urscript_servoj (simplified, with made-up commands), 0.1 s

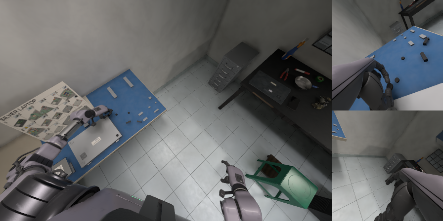R joints -52 28 136 1 -46 27, 231 -330 978, 0 0 -100, 100 0 0, 56, tips 15 -2 124, 25 95 126, 5 44 74, -11 40 66, -27 38 60. L joints -20 51 82 82 -32 -44, 340 551 863, 2 -1 -100, -95 30 -2, 5, tips 15 -31 109, 22 -56 110, 5 -45 63, -12 -42 56, -28 -40 51. Torso joints 623. Base. Head 19 69. Camera 213 18 1710, 34 12 -93, 32 -95 0
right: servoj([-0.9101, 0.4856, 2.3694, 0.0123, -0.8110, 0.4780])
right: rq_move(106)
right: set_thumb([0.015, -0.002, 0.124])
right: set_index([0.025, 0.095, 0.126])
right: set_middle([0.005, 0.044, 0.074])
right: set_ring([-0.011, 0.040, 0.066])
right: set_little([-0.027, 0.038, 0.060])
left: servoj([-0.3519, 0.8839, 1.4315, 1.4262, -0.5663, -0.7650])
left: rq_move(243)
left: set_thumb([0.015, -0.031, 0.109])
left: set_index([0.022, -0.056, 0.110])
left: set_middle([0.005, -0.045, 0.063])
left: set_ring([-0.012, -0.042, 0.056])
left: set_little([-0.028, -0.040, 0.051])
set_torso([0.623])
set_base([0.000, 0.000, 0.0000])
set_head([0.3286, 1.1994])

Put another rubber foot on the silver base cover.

right: servoj([-0.9111, 0.4901, 2.3692, 0.0080, -0.8108, 0.4838])
right: set_thumb([0.015, -0.001, 0.125])
right: set_middle([0.005, 0.043, 0.074])
right: set_little([-0.027, 0.038, 0.059])
left: servoj([-0.3648, 0.9331, 1.3251, 1.6576, -0.5644, -0.9765])
left: rq_move(255)
left: set_thumb([0.017, -0.039, 0.105])
left: set_index([0.021, -0.049, 0.106])
left: set_little([-0.027, -0.040, 0.051])
set_base([0.000, 0.000, 0.0001])
